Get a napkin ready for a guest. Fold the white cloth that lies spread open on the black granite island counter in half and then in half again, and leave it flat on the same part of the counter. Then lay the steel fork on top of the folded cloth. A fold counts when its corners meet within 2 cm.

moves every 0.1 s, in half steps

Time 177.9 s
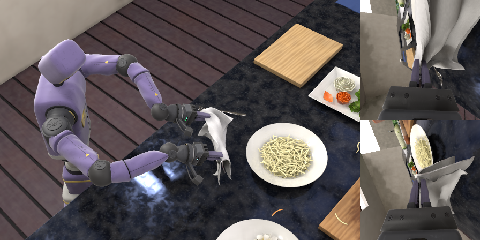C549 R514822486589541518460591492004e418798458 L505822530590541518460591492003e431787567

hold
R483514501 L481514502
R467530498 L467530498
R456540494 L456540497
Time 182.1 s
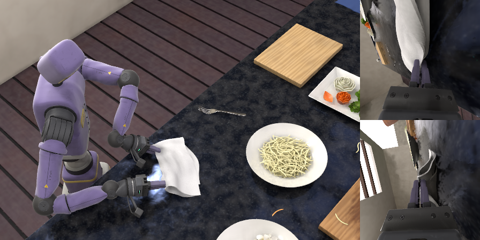C549 R465848478597517519483598497003e364837456 L457858521575564515437577488003e431802563

R508492501499500508500 L508478504498498504500
R523486502497500515500e539486478 L519458508498498510500
R534480506497498521500e555484478 L529444510497498513500
R538472508495498525500e568472472 L532436510497498515500
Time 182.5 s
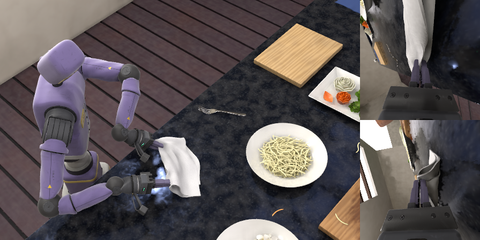C549 R470846478594528519473596495003e371835453 L461851522571569515432572486003e433797567

R540464508493498526500e578454469 L536432509497498515500
R543458508495496528500e583448475 L539432509497498513500
R543450508493496526500e586452488 L540436511496498511500
R543442508492498525500 L540438511498498510500
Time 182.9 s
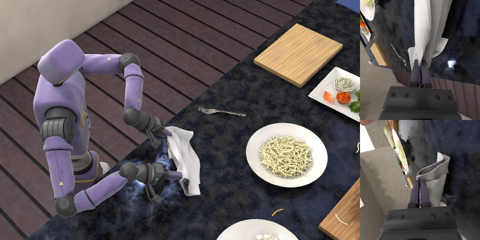C549 R480837479586548519454588490003e389825448 L470836524562577514425564483003e433789572

R543438511494498524500 L540442511498498510500
R546440514495496522500 L541448512496496508500
R552448519494496521500 L548458517498496507500
R557458525495496519500 L553466524499496506500
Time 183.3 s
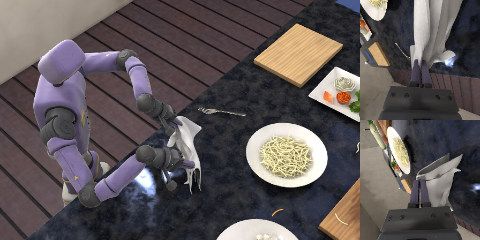C549 R491825481575564519438577485003e409820455 L481825526555582514420557480003e432785572

R558470532496496517500e582464559 L551474530498496504500
R553478539495498512500e570462559 L546482537498496501500
R543484540496498508500 L537488539
R534490534498498507500 L529494535500498500500
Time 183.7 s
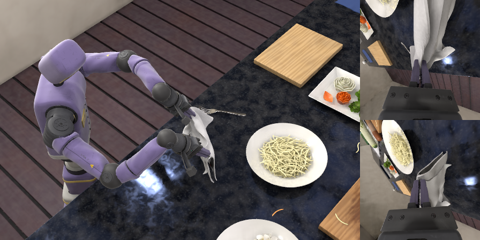C549 R504821489566572519430569481003e424813467 L492821533553584515419555478003e432785571

R526494528498500504500 L522496526
R519496520498500501500 L514498520500498500500
L503498513
R498500504
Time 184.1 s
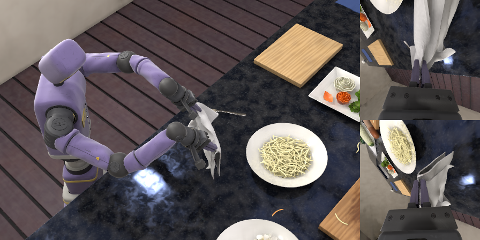C549 R509820493564574519428567479003e429810473 L497820537552584515419554477003e432786570

L494500505
hold
R495498504
hold
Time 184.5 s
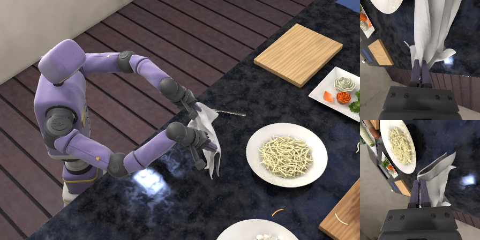C549 R509820493564574519429567480003e429810473 L497820537552584515419554477003e432786571

L491498505
hold
hold
hold
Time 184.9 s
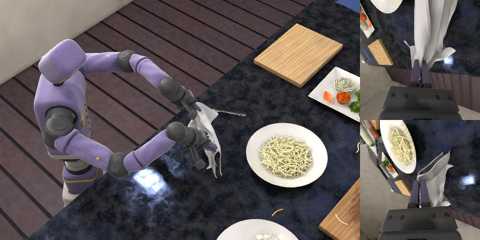C549 R509820493564574519429567480003e429810473 L496820537552584515419554477003e432786571

hold
hold
hold
hold
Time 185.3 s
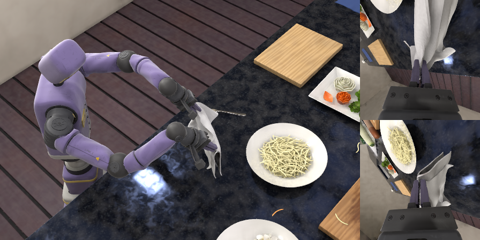C549 R509820493564574519429567480003e429810473 L496820537552584515419554477003e432786571

L494500505
hold
hold
hold
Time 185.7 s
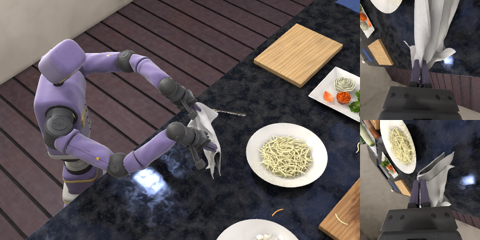C549 R509820493564574519429567480003e429810473 L496820537552584515419554477003e432786571

hold
hold
hold
hold
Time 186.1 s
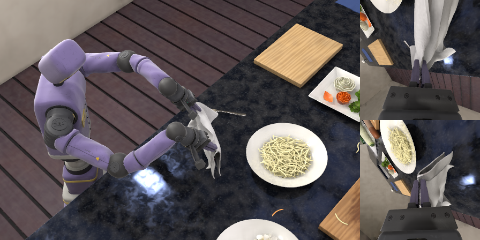C549 R509820493564574519429567480003e429810473 L496820537552584515419554477003e432786571

hold
R482510497 L479510499
R465524492 L462524495
R453532490 L451534491
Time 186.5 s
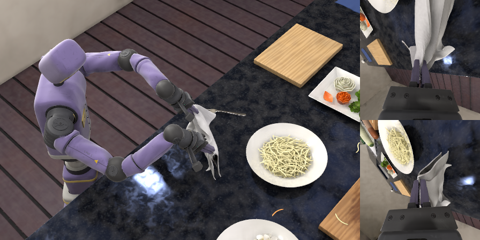C549 R506823492565574519429567480003e426813469 L493823536553584515420555477003e433786574

R446538488 L445540491e505508512
R444542486 L444542489
R446544488 L446542488
R447546486 L447544489
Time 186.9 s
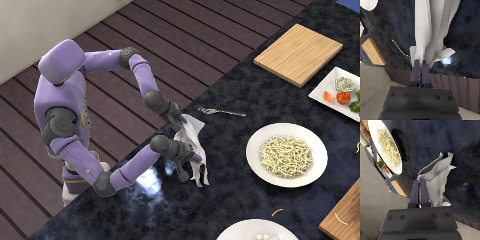C549 R494832489565574519429567480003e416820460 L481832533553584515420555477003e433788578

R447546486 L447546489
R449546488500500500500 L450546490500500500500
R451548488 L450546490502500499500
R450544487502500496500 L449542488502500496500
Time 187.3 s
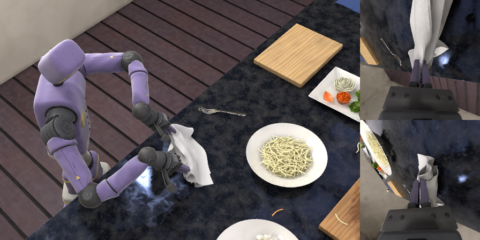C549 R484843486565574519429568480003e404823453 L471843530554583515420556477003e434793577

R449536485502500490500 L446536488502500490500
R453522487504500483500 L454522491506500482500
R461508491506502479500 L464510494508498472500
R471502493506502476500 L472502495510498468500e492498460
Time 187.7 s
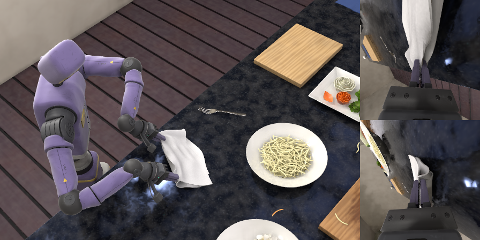C549 R474848483573565521438576483003e390820446 L461849527565574519429567479003e434796572

R475498495507500474500 L476498496512500467500e491502458
R476496496507498474500 L477494498512500467500e491510461
R475494498506498476500e459508498 L476492496510500468500e488510458
R476490496506500479500e455530509 L478490495509500470500e487508459
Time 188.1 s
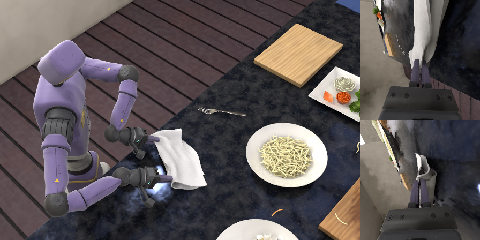C549 R469848482584548525454587486003e380818444 L456848526581554524449584485003e431797563

R478492495508500481500e456536513 L479492497508500472500e485510463
R482492497504500483500e465532514 L483492498506500476500
R486492499503502487500 L487492500504500483500
L493496504502498490500
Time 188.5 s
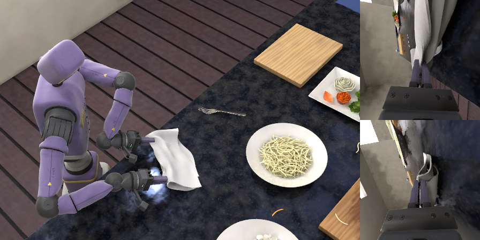C549 R466846481589537526465593490003e372825447 L453846525589537525464593489003e429799556

R496498501500500497500 L497498503
L498498501500500500500
hold
hold
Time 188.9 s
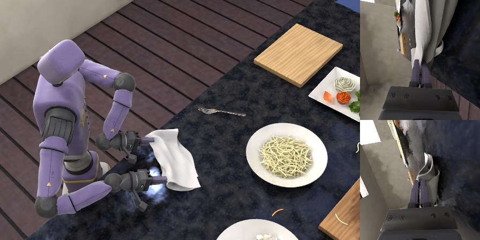C549 R465846481590536526466593490003e371825447 L453846525590536526466593490003e429799556

hold
R492500499496500511500 L490502500498500510500
R482504497494500521500e508472488 L483504498494500521500
R476506496492500528500e509466485 L476506496492500528500
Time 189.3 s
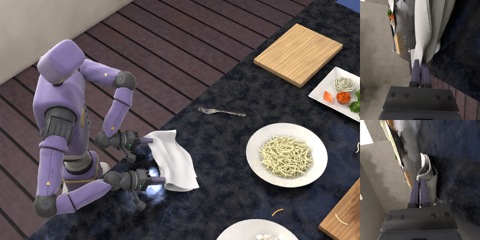C549 R463847480585546525456589488003e371822445 L450847524585546525456589487003e429799557

R472506495490500532500e517454483 L472508497490500532500
R472508495490500535500e516452482 L471508496491500533500
R471512493490500535500e518458488 L472512495491500533500
R468522493488500533500e519466492 L469524494490500532500
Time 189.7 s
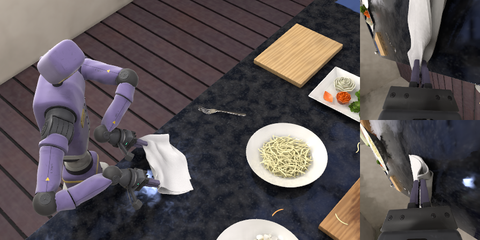C549 R457850478571568521435574482003e374814442 L444850522571568520435574481003e431799561

R466534494490500532500e521470493 L469536494490500532500
R472536495491500530500 L473536496491500530500
R478532495490500529500 L476532496492500528500
R483524496492500525500 L483524498492500525500
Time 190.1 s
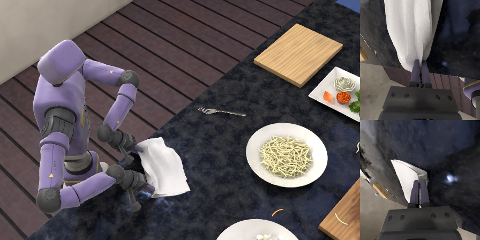C549 R452858477554583516420556477003e379807441 L439858521554583515421556477003e432804564

R486516499492500519500 L487518500495500519500
R492506499496500511500 L491510502496498511500
hold
hold
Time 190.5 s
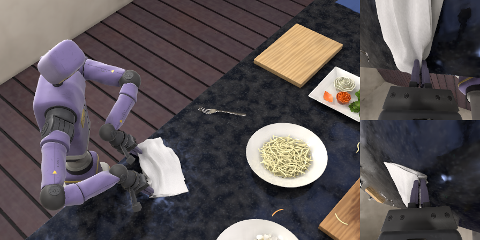C549 R451859477548587514417550476003e383803441 L438859521548586514417550475003e432806566

hold
R507478505498500501500 L508480506500500503500
R519456508497498503500 L518458509501498504500
R529440510497496505500 L525442511499496506500
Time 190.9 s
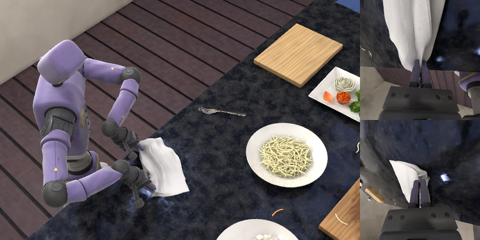C549 R454853477546588514416548475003e386799441 L441853521546588514416548475003e433803568

R533432512498494507500 L527432511498494507500
R537430513496492508500 L526430512498492507500e503456516
R540430517496490508500 L520432512496490508500
R542432520495488509500 L518434509495486509500
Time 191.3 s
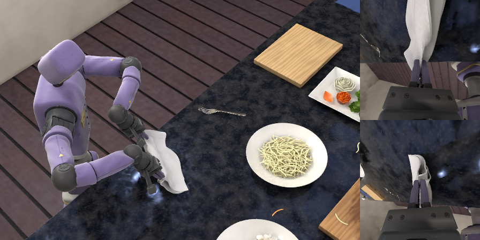C549 R463838480538591514415541468003e396785446 L447838523538591514415541467003e434794572

R545436520495484509500 L516436510496484511500e493442504
R546438521495480512500 L515438511496480511500e488434502
R543440524495478512500 L512440508495476512500
R536452525493474511500 L505452506493474514500e492474496
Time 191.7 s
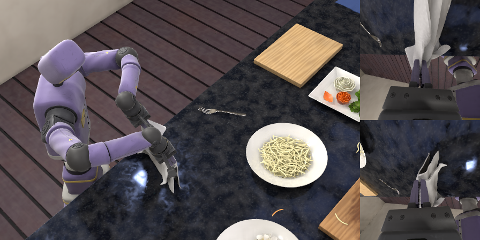C549 R474825485527595516417531453003e407774456 L450825524527595516418531452003e432783573

R526464522490472510500 L500466503492472512500e492478494
R517476520490470510500 L491478495490470510500e494486487
R510486518492470509500 L481486490492470509500
R504492515494470508500 L474490485492470509500
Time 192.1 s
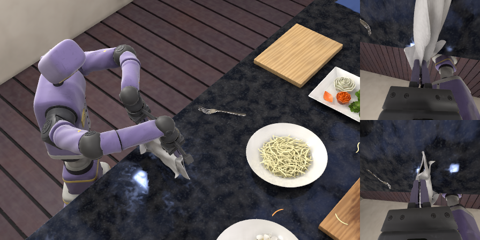C549 R478820489515598515429521433003e416772465 L448821522515598514429521433003e430779571

R500494513492472506500 L471492480494470508500
R499496511493476504500 L469496481494476505500
R498496507495480504500 L470498483493480504500
R497498505497484503500 L476498486495484504500
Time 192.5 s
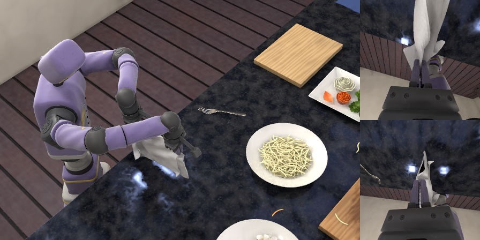C549 R479820491508599513441515421003e420772469 L442820518509599512442515420003e430779568

R497498505496488501500 L482498491497488503500
R495498504497494500500 L487500497498494501500
hold
hold
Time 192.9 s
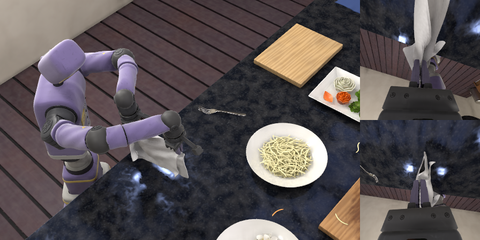C549 R479820491508599512444514418003e420772470 L441820517508599512445514418003e429780567

L497498503
hold
hold
hold
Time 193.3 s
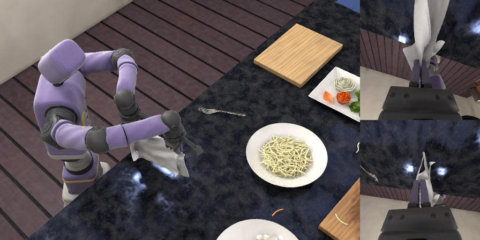C549 R479820491508599512444514418003e420772470 L441820517508599512445514418003e429779567

hold
hold
hold
hold
hold
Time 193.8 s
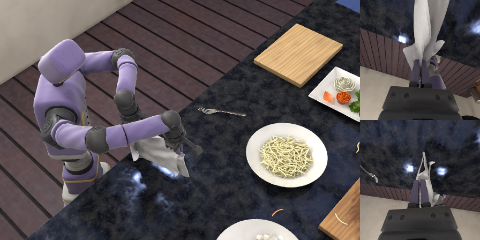C549 R479820491508599512444514418003e420772470 L441820517508599512445514418003e429779567

R498496501494500492500 L498512501494500492500
R498494501488500482500 L502524499488500482500
R497494500484500474500 L504532499484500474500
R497494500483500473500e483490488 L506538498483498473500
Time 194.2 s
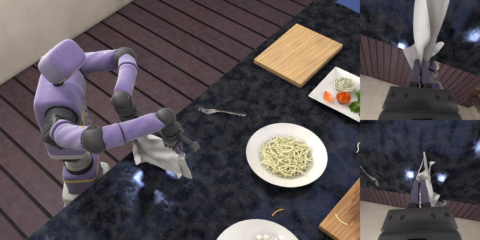C549 R479819491520598504446514417003e417769468 L442825516520598504447514417003e431781570

R497494503481500474500 L507544496481500474500
R497496503482500476500e491496492 L506546495482500476500
R495500504485498479500 L503546497485500479500
R494504502488498482500e496504493 L503546497488500482500
